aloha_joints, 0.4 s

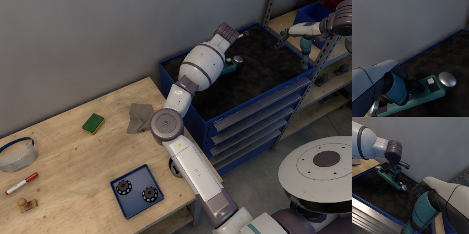R joints 146 67 -62 118 -90 104 -131, 589 -322 329, 0 0 -100, 100 0 0, 119, tips 21 -13 152, 30 130 154, 6 130 155. L joints 136 9 -82 73 72 -85 66, 861 -177 143, -13 -10 -99, -99 1 13, 0, tips 21 -51 152, 29 -62 153, 7 -58 151. Torso joints 280. Camera 121 438 1032, 51 -26 -82, -49 -87 -3
[2.377, 0.150, -1.423, 1.280, 1.259, -1.484, 1.156, 0.00, 0.021, -0.051, 0.152, 0.029, -0.062, 0.153, 0.007, -0.058, 0.151, 2.555, 1.174, -1.073, 2.054, -1.566, 1.823, -2.290, 1.00, 0.021, -0.013, 0.152, 0.030, 0.130, 0.154, 0.006, 0.130, 0.155, 0.280]

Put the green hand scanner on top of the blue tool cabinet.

[2.381, 0.126, -1.443, 1.264, 1.247, -1.506, 1.148, 0.00, 0.029, -0.077, 0.140, 0.029, -0.042, 0.143, 0.007, -0.053, 0.149, 2.555, 1.175, -1.073, 2.053, -1.566, 1.822, -2.291, 1.00, 0.021, -0.013, 0.152, 0.030, 0.130, 0.154, 0.006, 0.130, 0.155, 0.280]
